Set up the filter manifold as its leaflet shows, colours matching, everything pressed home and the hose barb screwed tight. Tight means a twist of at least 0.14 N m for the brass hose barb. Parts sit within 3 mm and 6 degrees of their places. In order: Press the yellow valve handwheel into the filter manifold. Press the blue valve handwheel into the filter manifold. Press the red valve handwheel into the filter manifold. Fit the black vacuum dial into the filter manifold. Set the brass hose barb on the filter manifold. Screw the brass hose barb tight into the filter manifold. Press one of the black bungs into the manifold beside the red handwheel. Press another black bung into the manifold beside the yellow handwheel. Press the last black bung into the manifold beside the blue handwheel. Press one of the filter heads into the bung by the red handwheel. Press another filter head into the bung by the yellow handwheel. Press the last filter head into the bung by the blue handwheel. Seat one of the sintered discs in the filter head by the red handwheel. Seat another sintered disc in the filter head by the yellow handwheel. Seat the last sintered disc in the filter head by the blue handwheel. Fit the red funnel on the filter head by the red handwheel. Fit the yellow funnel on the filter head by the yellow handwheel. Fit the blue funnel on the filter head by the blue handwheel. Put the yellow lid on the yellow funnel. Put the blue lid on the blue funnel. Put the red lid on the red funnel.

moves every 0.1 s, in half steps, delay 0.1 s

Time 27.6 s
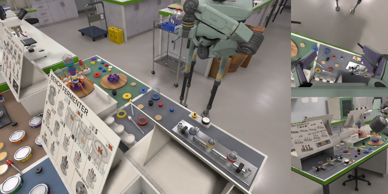C542 R556608474500600500590500456120e633586450

hold
B504500496
B514501487
B529503474
B544504461
B554504452
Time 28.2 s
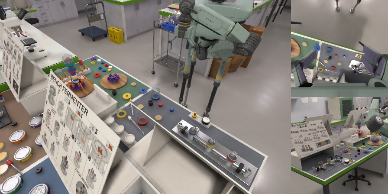C542 R548607472500600500588500452120e627586446

B560504446
B563503442
B563503442
B557503448
B550504455
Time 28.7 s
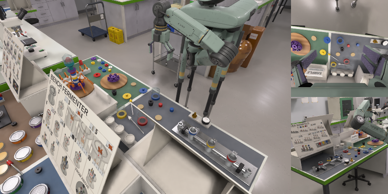C542 R515608462500600500576500435120e589586422

B537503466
B523502478
B509501491
hold
hold
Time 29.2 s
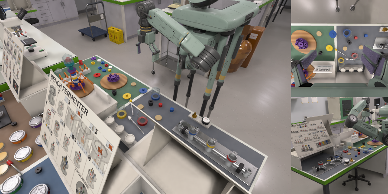C542 R500608460500600500570500429120e565586412

hold
hold
hold
R497502503
R484510515
R468520534
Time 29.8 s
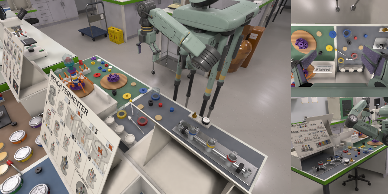C542 R500608461500600500570500429120e566586412

R448532553
R432542566500502500460
R425546572500502500460e401506518
R423548576501502502460e394512522
R423548576501502502460e389524526
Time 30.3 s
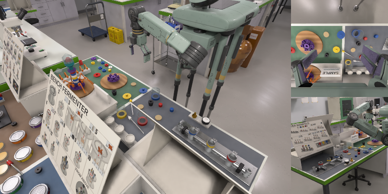C542 R487616474501600500570499428115e549584416

R421550577501502502460e387530533
R421548577501502502460e398526542
R421548575500504503460e412514551
R423548576500504503460e419510556
R421550577500504503464
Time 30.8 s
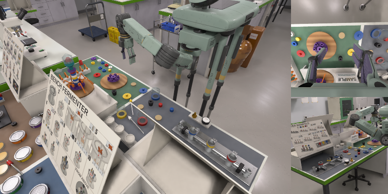C542 R467629494501600500568499427072e522589427

R421550577501504502500
R424550575
R424552575503504503500
R423554576
R424554575500502503500
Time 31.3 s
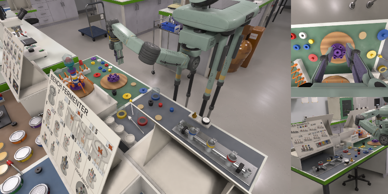C542 R447642514501600500566499424036e501594444

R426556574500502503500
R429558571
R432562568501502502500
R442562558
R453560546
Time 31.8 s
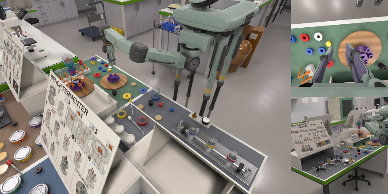C542 R428657533501600500564499423036e487604466

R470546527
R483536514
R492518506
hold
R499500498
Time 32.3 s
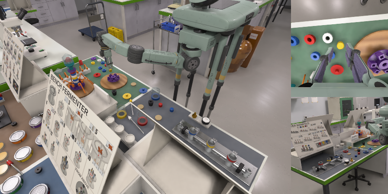C542 R421668540501600500564500423036e483611475

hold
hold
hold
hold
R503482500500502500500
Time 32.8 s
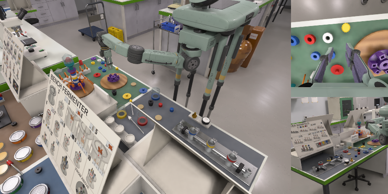C542 R421668540500600500564500423036e483611475

R508466501500504500503
R523458507500512503500
R537466514500520500500
R546480522500526500500
R549496522500528500500
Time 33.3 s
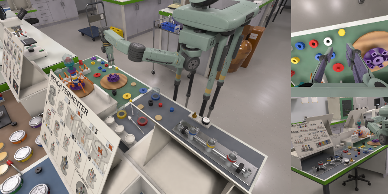C542 R426660542500600500556500417039e484607473

R541518518500524500500
R529536513499518498500
R516540507500510497500
R508530504
R500514500
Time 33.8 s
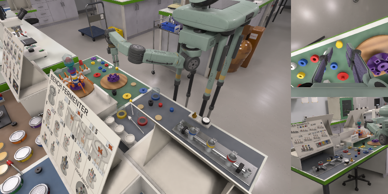C542 R434666545500600500541500409039e485608470

hold
hold
hold
R504506502
R508514506
R507524505
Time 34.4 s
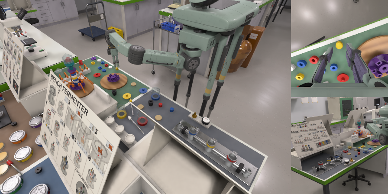C542 R435667545500600500542500409039e484609470

R503528503
R500528500
R500524500
R500518500
R500514500
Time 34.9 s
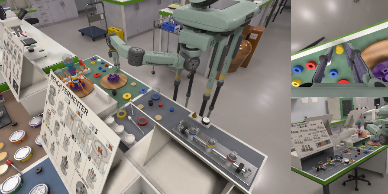C542 R435674546500600500542500409039e484612470

R500508500
hold
hold
R500500500500500500475
hold
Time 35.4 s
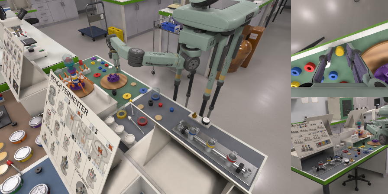C542 R435676546500600500542500409039e483613470

hold
hold
hold
hold
hold
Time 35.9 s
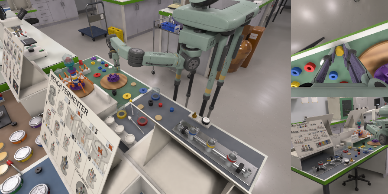C542 R435676546500600500542500409022e483613470

hold
R500494500500500500490
R500486500
R500478500
R500474500
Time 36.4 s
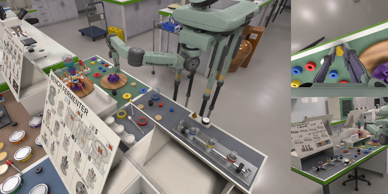C542 R435674546500600500542500409021e484613470

R500478500
R500488500
R500496500
hold
hold
R503480495
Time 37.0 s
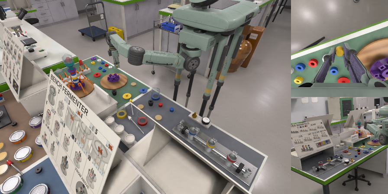C542 R436670546500600500542500409021e484611470

R511462486498498501500
R531452462498494501500
R550456438500490500500
R562466418502490499500e546466408
R568478413500490497500
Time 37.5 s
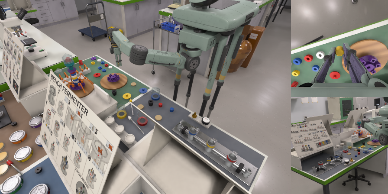C542 R443661537499600500546501411021e488605461

R573486412500490497500
R572492411499488498500
R573496409499488498500
R573498409500488497500
R573496412500490497500
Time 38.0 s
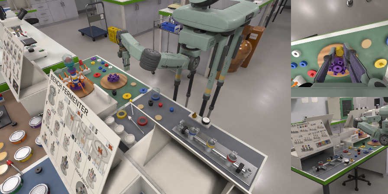C542 R461658514498600500554501416021e504600437

R573496409500490497500
R572494411497490497500
R573494412499488496500
R573492412500488497500
R574494411500488500500
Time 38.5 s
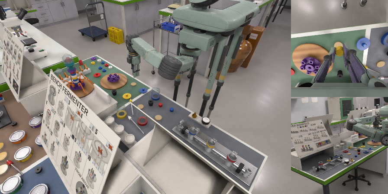C542 R480657491499600500562501422021e527600417

R574496411499490498500
R576498407499490498500
R575498408500488497500
R575498408500488497500
R573496412499490498500e630530489
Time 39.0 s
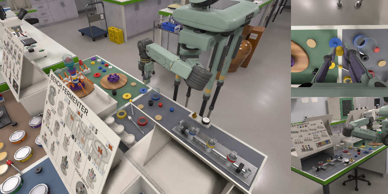C542 R499656467499600501570501428021e559606404

R573496409499490498500e644508506
R573494409499488498500e646500520
R573494412499488498500e640492535
R573496412499490498500e635496545
R574498411499490498500e626490557
